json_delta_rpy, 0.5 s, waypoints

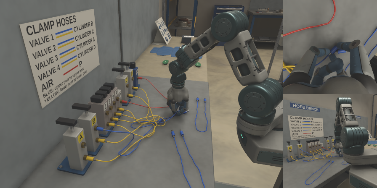R 449 -98 20, -4 -10 -99, -93 37 0, 3, tips 0 -13 158, 42 0 158, 0 9 157, 23 0 99. Base. Camera 407 831 606, 22 -86 -46, -97 -24 -1

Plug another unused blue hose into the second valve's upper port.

{"arm": {"position": {"x": 0.2, "y": 0.6, "z": 21.4}, "rotation": {"roll": 0.5, "pitch": -0.1, "yaw": 0.1}, "grip": 0.00, "thumb": {"thumb_x": 0.0, "thumb_y": 7.0, "thumb_z": -2.1}, "index": {"index_x": -3.4, "index_y": 0.0, "index_z": -1.4}, "middle": {"middle_x": 0.0, "middle_y": -7.3, "middle_z": -5.2}, "ring": {"ring_x": 0.0, "ring_y": 0.0, "ring_z": 0.3}}, "base": {"forward": 0.1, "left": 0.0, "turn_left": 0.0}}
